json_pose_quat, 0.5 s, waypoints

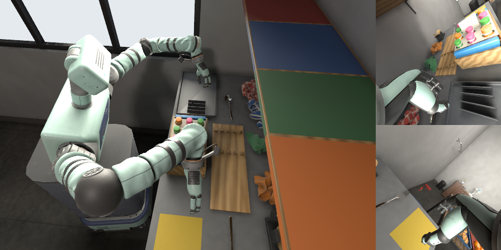R 492 -337 987, -1 -13 -99, -8 -99 13, 60, tips 13 3 105, 17 75 105, 3 76 106. L 585 273 944, 0 0 -100, -62 79 0, 26, tips 13 -20 105, 18 -58 106, 3 -59 105. Base. Camera 449 -569 1645, 5 63 -77, 100 -6 1
{"right": {"position": [0.492, -0.337, 0.987], "rotation": [0.064, 0.997, -0.041, -0.003], "gripper": 0.060, "thumb": [0.013, 0.003, 0.105], "index": [0.017, 0.075, 0.105], "middle": [0.003, 0.076, 0.106]}, "left": {"position": [0.585, 0.273, 0.944], "rotation": [0.002, 0.326, -0.946, -0.001], "gripper": 0.026, "thumb": [0.013, -0.020, 0.105], "index": [0.018, -0.058, 0.106], "middle": [0.003, -0.059, 0.105]}, "base": [0.000, 0.000, 0.000]}

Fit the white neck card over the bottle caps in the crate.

{"right": {"position": [0.492, -0.338, 0.987], "rotation": [0.068, 0.997, -0.042, -0.002]}, "left": {"position": [0.585, 0.274, 0.944], "gripper": 0.025, "thumb": [0.013, -0.020, 0.104], "index": [0.017, -0.059, 0.106]}}
